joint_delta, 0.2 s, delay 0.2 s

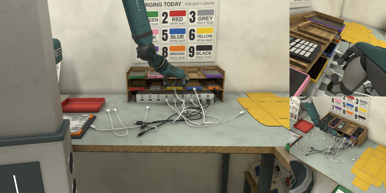R joints 73 55 110 -30 41, 263 -548 907, 45 -13 -88, -26 -97 1, 17, tips 17 25 106, 17 69 107, 6 44 74. Torso joints 766. Base. Camera -742 -263 1178, 95 -14 -29, -15 -99 -3

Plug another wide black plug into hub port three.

R512475538502467499t500500500i500500500m500500500 B500500500
